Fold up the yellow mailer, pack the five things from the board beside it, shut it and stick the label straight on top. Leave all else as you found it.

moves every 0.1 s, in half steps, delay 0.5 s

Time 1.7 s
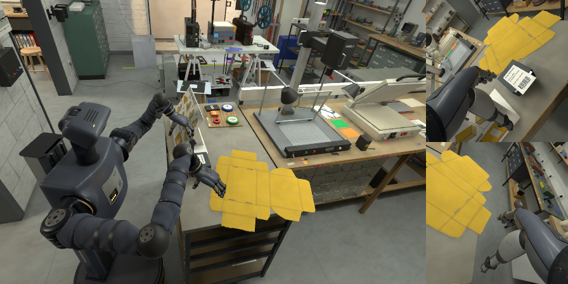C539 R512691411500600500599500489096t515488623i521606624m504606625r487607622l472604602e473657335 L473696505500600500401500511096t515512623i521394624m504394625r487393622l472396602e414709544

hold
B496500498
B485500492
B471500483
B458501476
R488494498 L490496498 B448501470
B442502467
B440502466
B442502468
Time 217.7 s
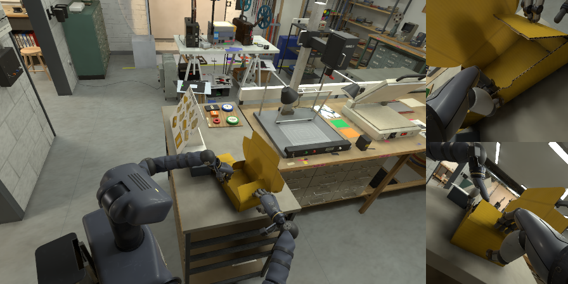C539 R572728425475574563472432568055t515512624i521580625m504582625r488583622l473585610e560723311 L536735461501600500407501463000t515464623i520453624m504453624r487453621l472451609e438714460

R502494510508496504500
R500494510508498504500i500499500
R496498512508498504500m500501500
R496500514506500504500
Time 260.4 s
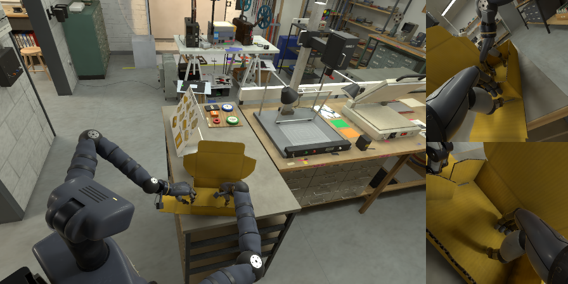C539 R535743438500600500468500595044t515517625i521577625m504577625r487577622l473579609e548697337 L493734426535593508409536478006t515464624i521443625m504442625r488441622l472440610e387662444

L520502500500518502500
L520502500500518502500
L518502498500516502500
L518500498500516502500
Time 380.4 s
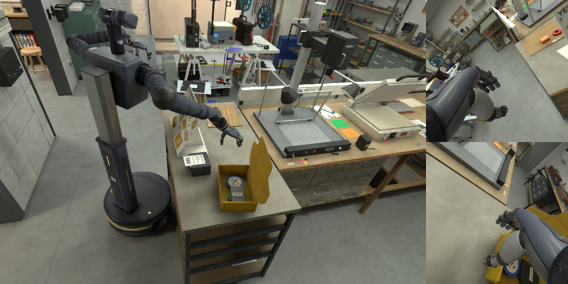C539 R542708514500600500599500516078t515500624i521594625m504594625r488594622l473594607e463620467 L389662679516599506407517467043t515483624i521424625m504424625r487424621l472421610e280634659

R498494576502486500500r500499500e542518521
R498494574502486500500
R498494574500484500500
R492496572500480500500
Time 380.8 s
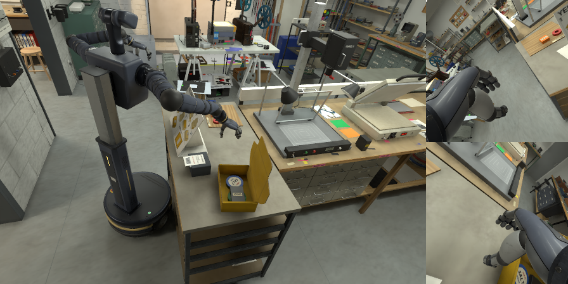C539 R542707530500600500596500526077t515501624i521593625m504593625r488594622l473594607e472623470 L389662679516599506407517467043t515483624i521424625m504424625r487424621l472421610e280634659

R486498570500476500500
R482500568500470500500
R478502567500464500500
R476502567500462500500e531510523
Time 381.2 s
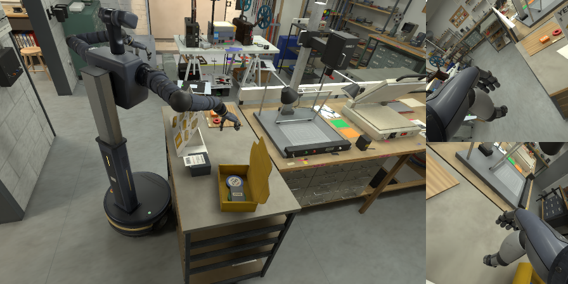C539 R541706549500600500592500538077t515501624i521593625m504593625r488593622l473594607e481626475 L389662679516599506407517467043t515483624i521424625m504424625r487424621l472421610e280634659

R475504565500462500500
R477502565502462500500
R477502563500462500500
R475500565500462500500
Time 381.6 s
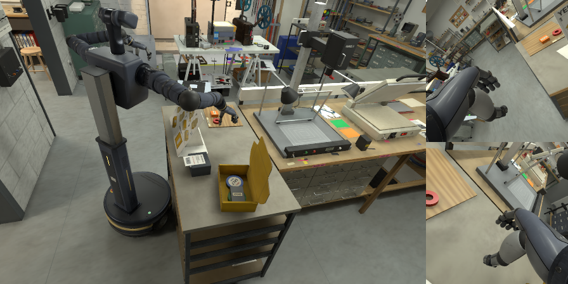C539 R537706564500600500582500558077t515501624i521593625m504593625r488593622l473594607e489627481 L389662679516599506407517467043t515483624i521424625m504424625r487424621l472421610e280634659

R473500565500462500500
R474500567502462500500
R476500567502462502500
R475500563500462502500
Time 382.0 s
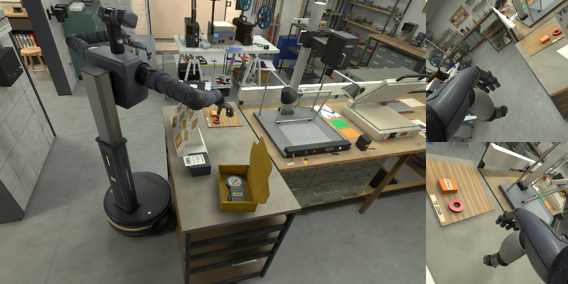C539 R533706576500600500565500576077t515501624i521593625m504593625r488593622l473594607e496629487 L389662679516599506407517467043t515483624i521424625m504424625r487424621l472421610e280633659

R475500563500462500500
R475500563500462500500
R475502565500464500500
R482506566502466500500
